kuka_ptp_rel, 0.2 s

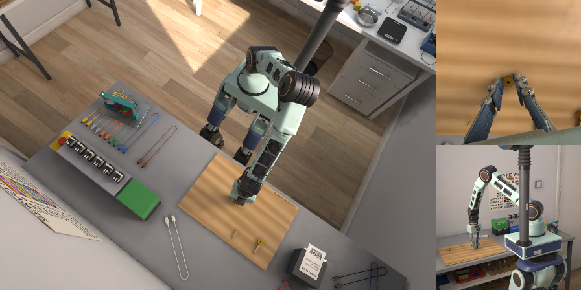R joints -42 49 -18 102 25 32 -7, 467 231 33, 0 0 -100, -27 96 -1, 25. Torso joints 405. Base. Camera 781 187 1173, -39 -14 -91, -56 82 11

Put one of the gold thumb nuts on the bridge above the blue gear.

PTP_REL {A1 -1.24, A2 -4.23, A3 -1.66, A4 0.98, A5 -1.65, A6 3.25, A7 1.25}
GRIP(17.7)
